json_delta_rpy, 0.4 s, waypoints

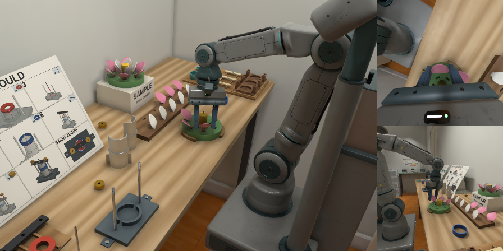R 301 26 59, -10 15 -98, 83 56 0, 44. Camera -120 901 649, 41 -75 -52, -86 -51 6

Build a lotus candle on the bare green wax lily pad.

{"arm": {"position": {"x": 0.7, "y": -0.5, "z": -1.5}, "grip": 0.36}}
